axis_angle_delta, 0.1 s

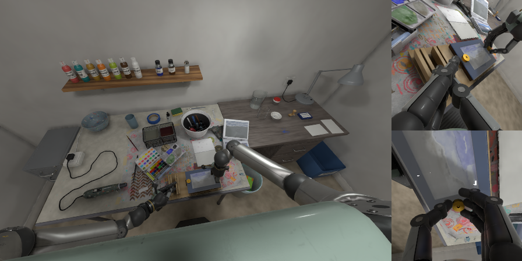R 413 -182 47, 1 1 -100, 99 -14 1, 19, tips 0 -17 145, 23 12 145, 0 20 147, -23 13 145. L 370 77 70, 55 -69 -47, -54 -72 43, 0, tips 0 -23 142, 23 -3 154, 0 -34 158, -23 -16 157. Base. Head -9 52. Camera 127 -11 888, 61 -9 -78, -15 -99 0

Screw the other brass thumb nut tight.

right position: 0.1 -0.1 -0.1; rotation: -0.32 0.27 0.91 0.2; gripper: 2.2; thumb: 0.0 -0.2 0.0; index: 0.0 0.3 0.0; middle: 0.0 0.2 0.0; ring: 0.0 0.2 0.0
left position: 0.2 0.2 -0.3; rotation: 0.55 -0.80 0.23 0.3; thumb: 0.0 -1.4 -1.0; index: 0.0 -0.6 0.1; middle: 0.0 1.8 -0.1; ring: 0.3 -1.4 -0.1
base: 0.0 0.0 0.0
head: -0.1 0.0
